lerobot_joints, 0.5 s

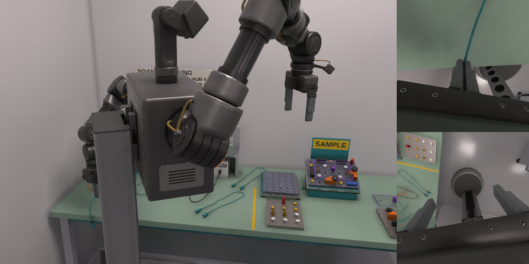R joints 153 -4 -135 101 -28 53 -161, 456 -28 558, 0 0 -100, 0 -100 0, 110. L joints 126 103 99 105 48 -18 -65, -167 518 78, 0 0 -100, 74 -68 0, 3. Torso joints 921. Base. Camera -158 -1003 883, 27 90 -33, 96 -29 0
{"right_j1.pos": 152.8, "right_j2.pos": -3.8, "right_j3.pos": -135.1, "right_j4.pos": 101.0, "right_j5.pos": -28.0, "right_j6.pos": 53.3, "right_j7.pos": -160.6, "right_grip.pos": 100, "left_j1.pos": 125.6, "left_j2.pos": 102.9, "left_j3.pos": 99.0, "left_j4.pos": 105.3, "left_j5.pos": 48.4, "left_j6.pos": -18.0, "left_j7.pos": -64.6, "left_grip.pos": 2, "t1.pos": 920.7, "forward.pos": 0.0, "left.pos": 0.0, "turn_left.pos": 0.0}

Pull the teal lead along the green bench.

{"right_j1.pos": 152.8, "right_j2.pos": -3.8, "right_j3.pos": -135.1, "right_j4.pos": 100.9, "right_j5.pos": -28.0, "right_j6.pos": 53.3, "right_j7.pos": -160.6, "right_grip.pos": 100, "left_j1.pos": 118.3, "left_j2.pos": 92.4, "left_j3.pos": 94.8, "left_j4.pos": 118.5, "left_j5.pos": 61.0, "left_j6.pos": -16.2, "left_j7.pos": -59.3, "left_grip.pos": 0, "t1.pos": 920.7, "forward.pos": 0.2, "left.pos": 0.0, "turn_left.pos": 0.0}
